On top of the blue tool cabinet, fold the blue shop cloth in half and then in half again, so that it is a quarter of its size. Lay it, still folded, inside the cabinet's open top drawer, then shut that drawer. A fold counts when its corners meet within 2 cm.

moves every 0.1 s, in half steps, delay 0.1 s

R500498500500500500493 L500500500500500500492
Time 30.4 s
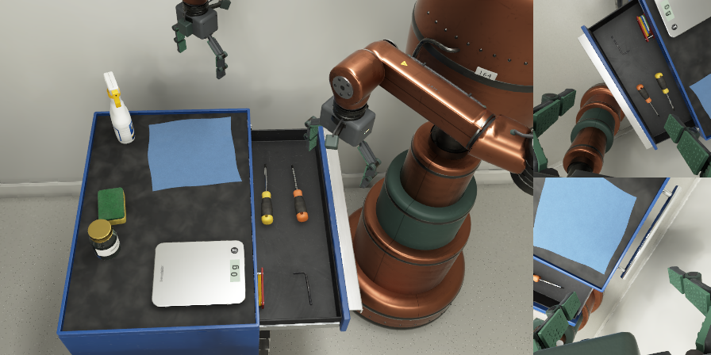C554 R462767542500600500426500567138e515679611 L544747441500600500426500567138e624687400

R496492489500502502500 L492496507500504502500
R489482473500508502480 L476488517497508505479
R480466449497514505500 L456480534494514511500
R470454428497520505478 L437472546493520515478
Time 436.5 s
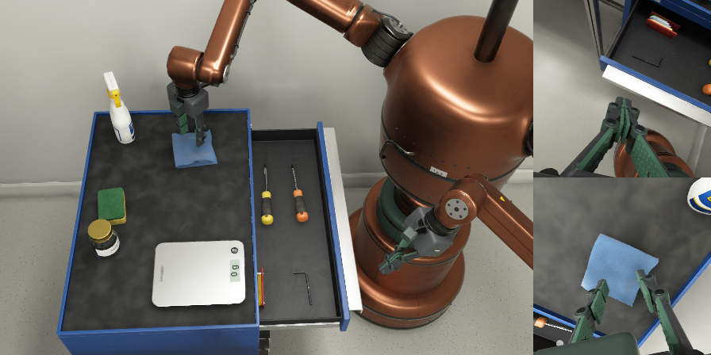C554 R455799505497600504428495569048e503716578 L578800407458590490476500597000e681768372

R510500453500580502500e492482451
R509504457500578502500
R507514469500558502500
R504522480500534500497
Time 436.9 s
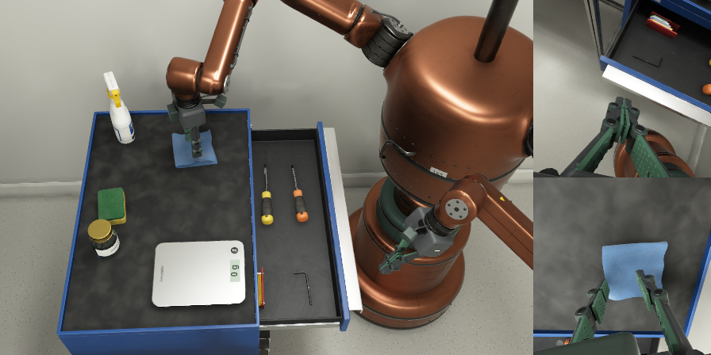C554 R457799497499600505468495594048e501713569 L578800407458590490476500597000e681768372

R502520490
hold
hold
hold
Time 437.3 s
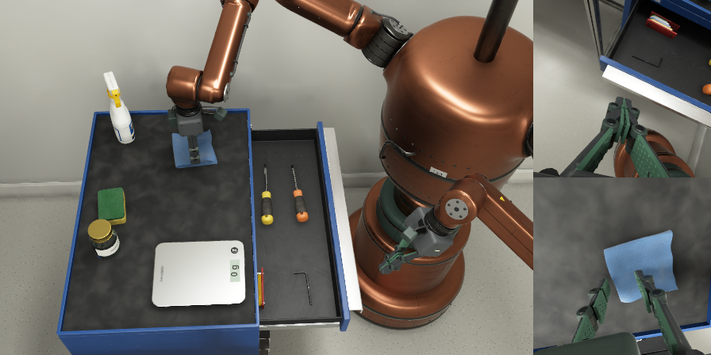C554 R457802494500600505482495598045e500713566 L578800407458590490476500597000e681768372

hold
hold
hold
R509498516500502500494
R515496534500502502484
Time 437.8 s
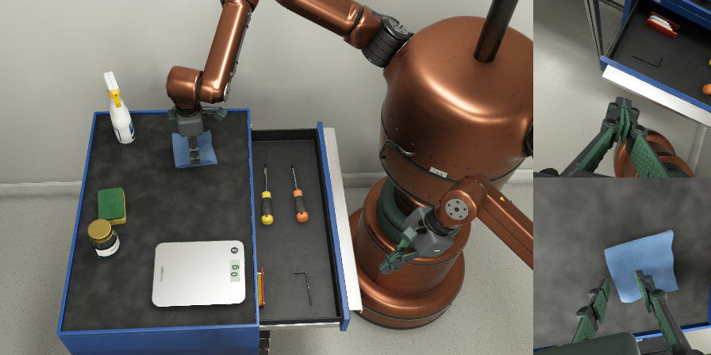C554 R458802494500600505482495598045e500713566 L578800407458590490476500597000e681768372

R522496552498504502500
R526494563498504502482
R529496565498504500500
R530498563500504500494
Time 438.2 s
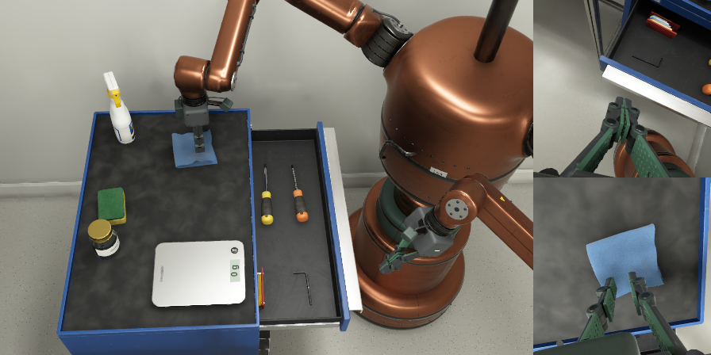C554 R461801503499600504484496599021e503714575 L578800407458590490477500597000e681768372

R524508550
R515520534
R508530518
R503534507
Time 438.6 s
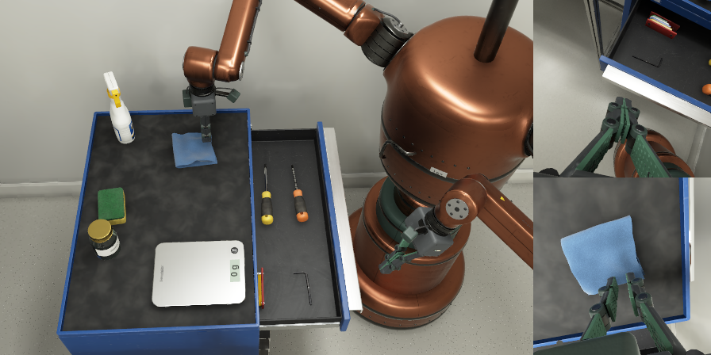C554 R465803511499600504486496599017e506718586 L579800407458590490476500597000e681768372

R502530502e497500495
R502528500e497496493
R500520498
R500516500502500500500
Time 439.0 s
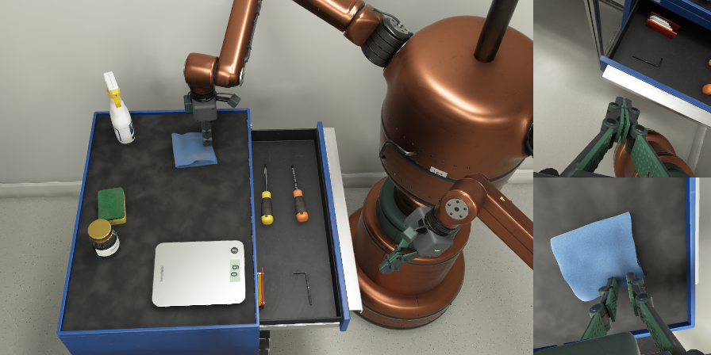C554 R465809511499600504486496599017e505718586 L578800407458590490477500597000e681768372

R500510500
R500506502502500500507
R499506504500500500500
R498506508498500500513
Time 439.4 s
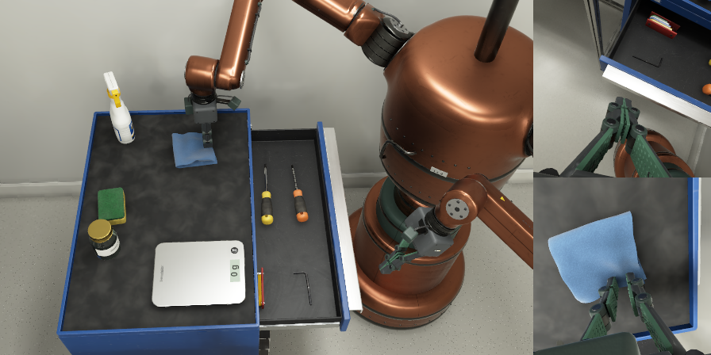C554 R465810511499600505485495599018e505718584 L579800407458590490477500597000e681768372

R500508510494502499500
R500508512494502499507
R499508514494500499500
R498508512496500499500
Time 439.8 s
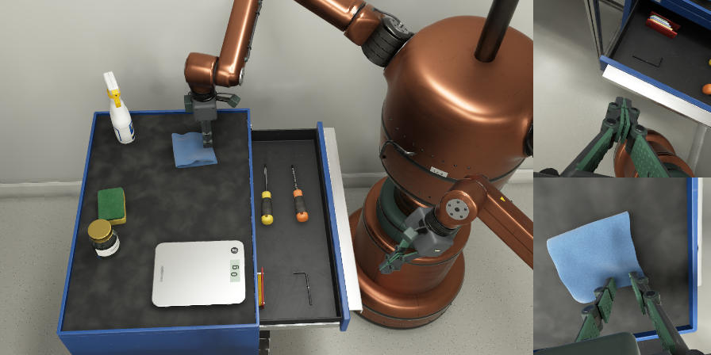C554 R465810512499600501486498599034e506719587 L579800407458590490476500597000e681768372

R498508510496500499500
hold
hold
hold
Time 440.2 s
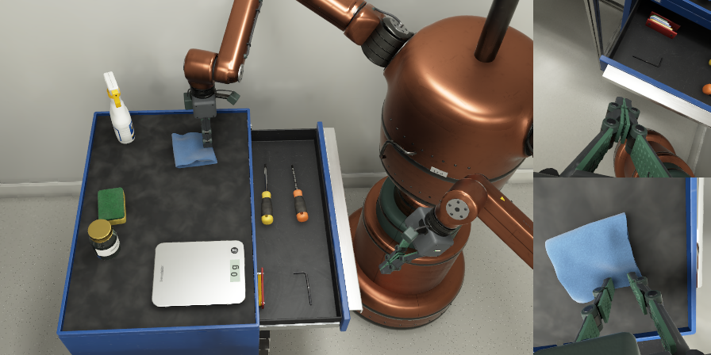C554 R465810513500600499486501599034e507720590 L579800407458590490476500597000e681768372

R499508506500500500504
R500508508502500500508
R500508510
hold
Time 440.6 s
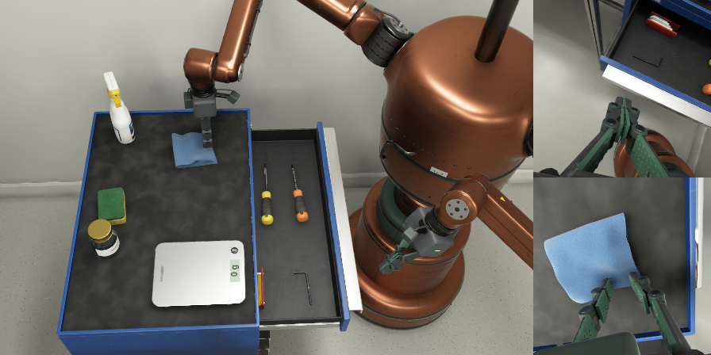C554 R465810514499600498486501599042e507720590 L579800407458590490477500597000e681768372

R499508506500500498497
R499508504500500498493
R500508502
R500508498502500500491
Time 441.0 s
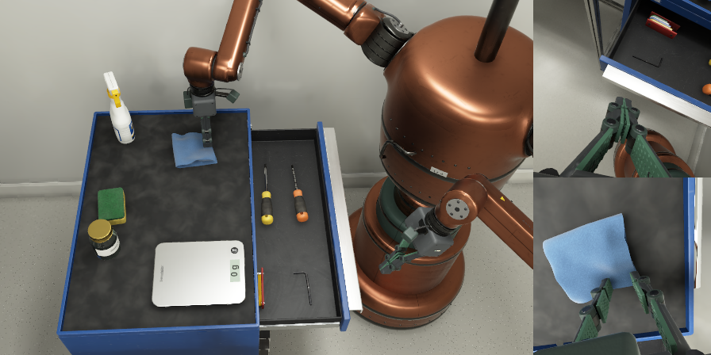C554 R464810514500600498485502599037e507720591 L579800407458590490477500597000e681768372

R501508496
R501508494500500500490
R501508494
R502508492498500500493
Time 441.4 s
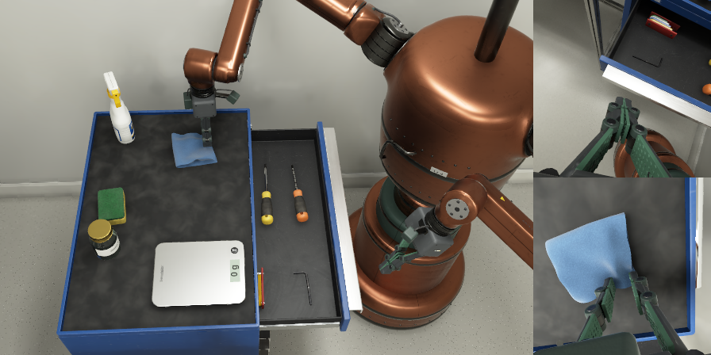C554 R464810513500600498485501599025e507720590 L579800407458590490476500597000e681768372

R504508493
R504508493498500500495
R503508495
R501508494
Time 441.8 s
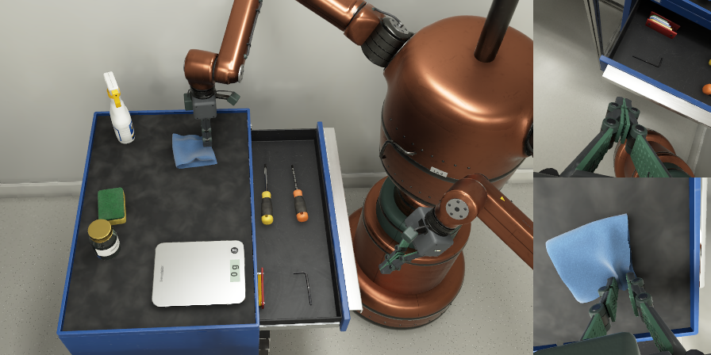C554 R465810512499600498486502599017e507720589 L579800407458590490476500597000e681768372

hold
hold
hold
hold
R502508502500500498505
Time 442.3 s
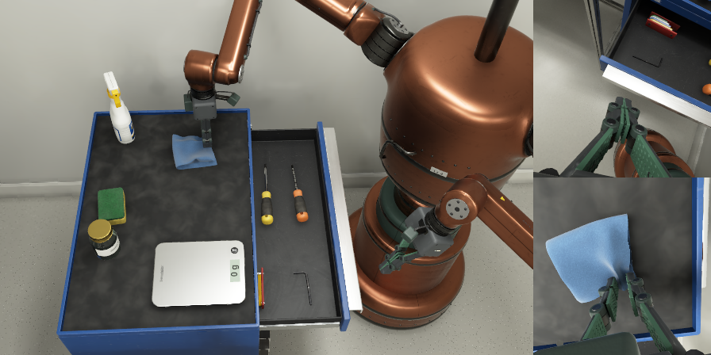C554 R465810511499600498486502599017e506720589 L579800407458590490476500597000e681768372

R501506504500500498511
R500506508
R500506510500500500511
R500508512
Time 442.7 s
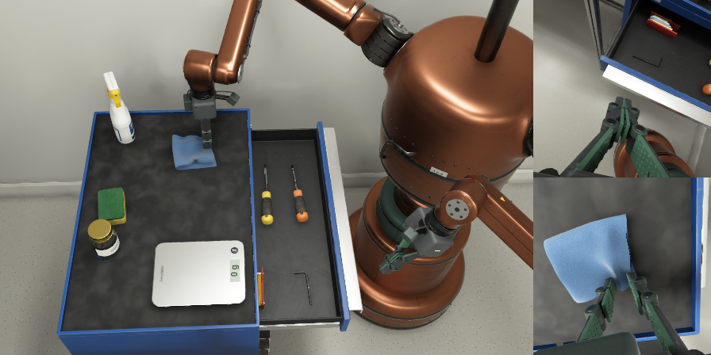C554 R465810512500600498485502599028e507720589 L579800407458590490476500597000e681768372

R500508510502500500508
R500508510
R500508510502500498505
R500508512
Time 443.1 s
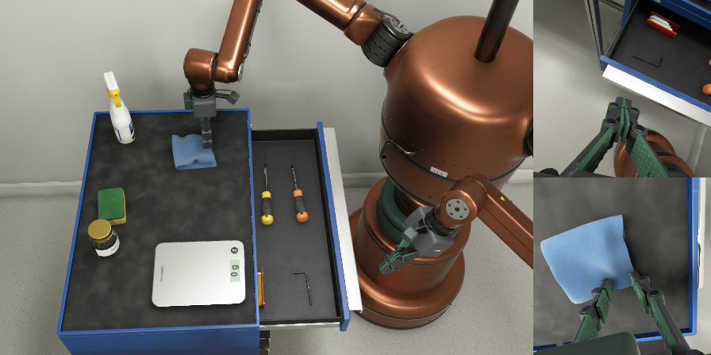C554 R464810513499600498485502599040e507720590 L579800407458590490476500597000e681768372

hold
R500508508
hold
R501502504504502501500
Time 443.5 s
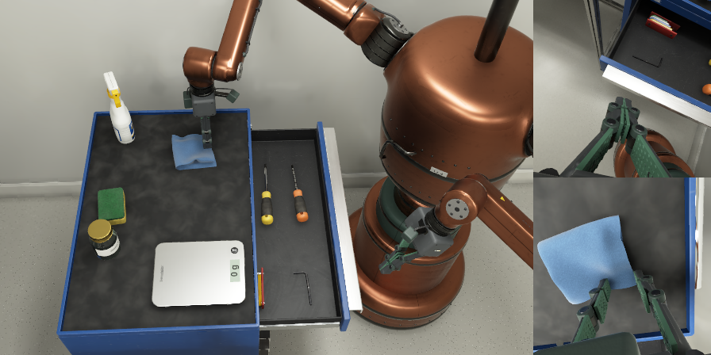C554 R464810514500600497485503599043e507721591 L579800407458590490477500597000e681768372

R501498504
R502490502
R502482500504500501500
R502472500
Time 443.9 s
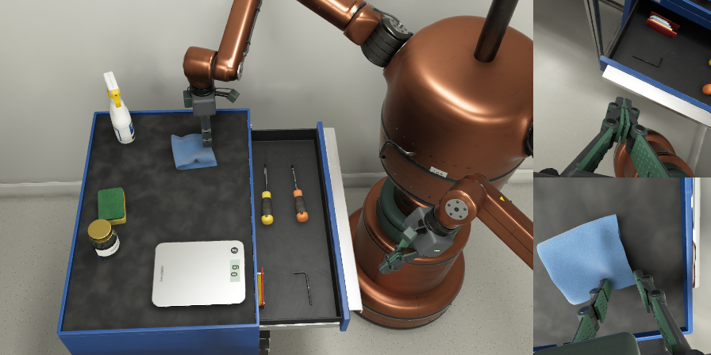C554 R464809515500600499486501599043e507721591 L578800407458590490477500597000e681768372

R500464498
R496462489502498500500
R492464478504498499500
R484474452506496499500
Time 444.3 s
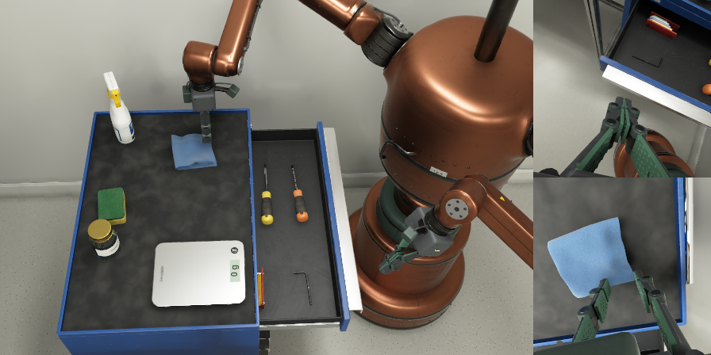C554 R464803514499600500486500599043e508720591 L578800407458590490476500597000e681768372

R474484427506496501503
R471492412506496501500
R471498414506496501500
R477504432
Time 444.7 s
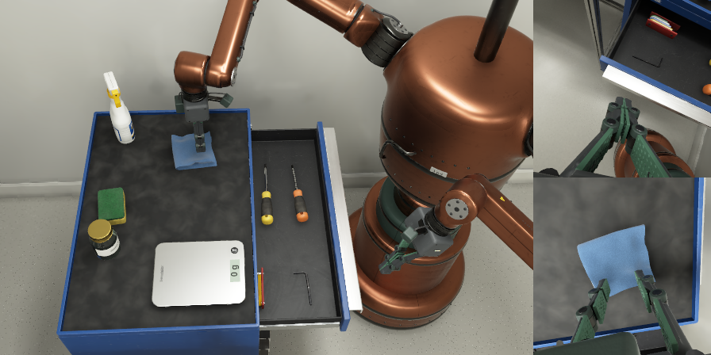C554 R460801502499600504483496599046e503716579 L578800407458590490476500597000e681768372

R485512456e487490444
R492512478
hold
hold
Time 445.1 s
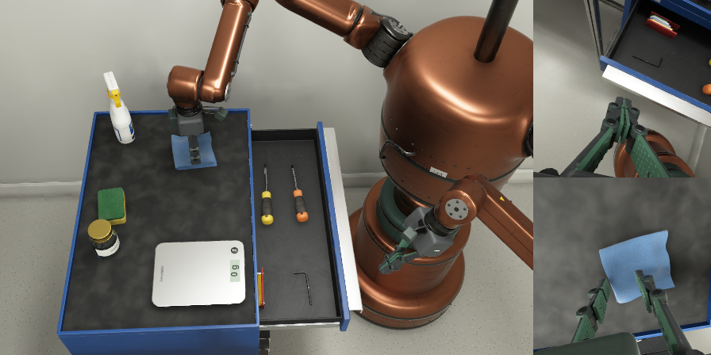C554 R458802494499600505482495598046e500714567 L578800407458590490477500597000e681768372

hold
R501514496
R500528490500502500500
R500536490502504500500
R498534491
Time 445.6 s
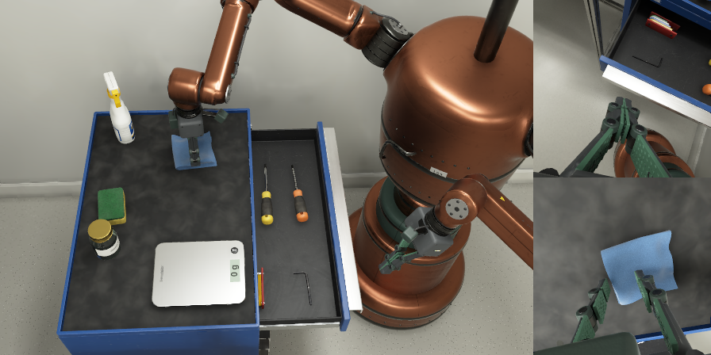C554 R458804493499600505483495598046e500714566 L579800407458590490476500597000e681768372

R499528496
R500522498
R500514498
R502508500
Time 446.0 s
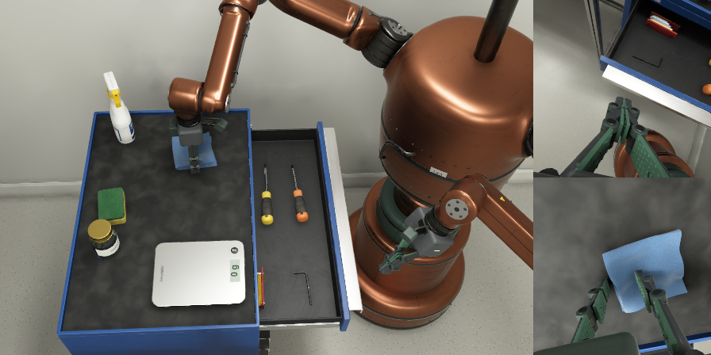C554 R457809492499600506484494599046e499715563 L578800407458590490476500597000e681768372

hold
hold
R500506502
R500508502500500500493
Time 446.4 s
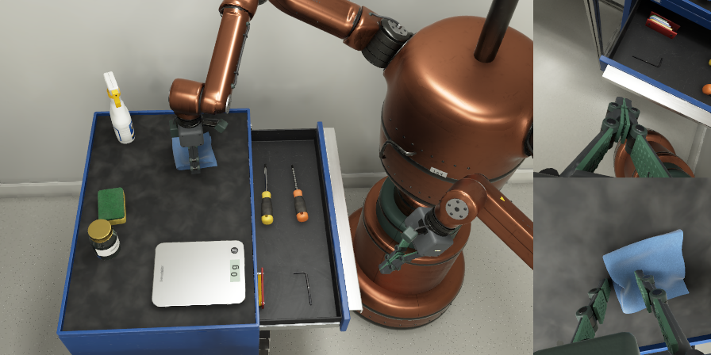C554 R457810492499600505484494599046e499716563 L578800407458590490477500597000e681768372

hold
R501508506500500500490
R500508510
R500508512502500498492
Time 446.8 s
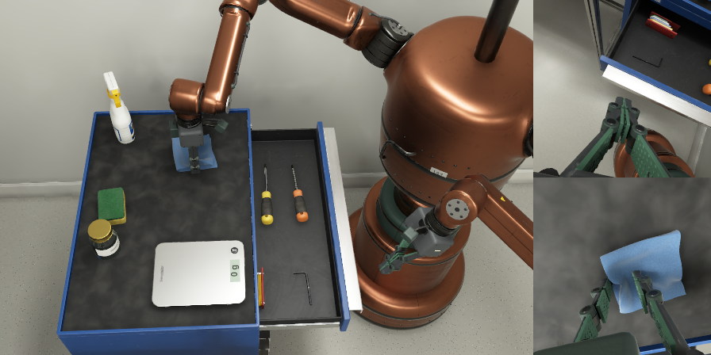C554 R457810492499600505484495599036e499716563 L579800407458590490476500597000e681768372

R500508512
R500508512500500500490
R500508510
R500508510500500500492
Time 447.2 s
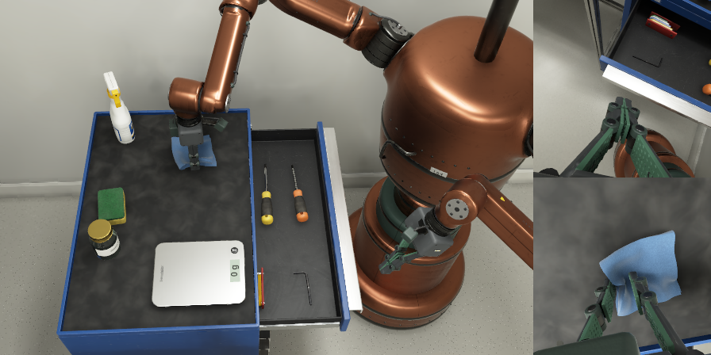C554 R457810493499600506484494599025e499716564 L579800407458590490477500597000e681768372

R500508510
R500508510500500498494
R500508512
R500508512500502500493
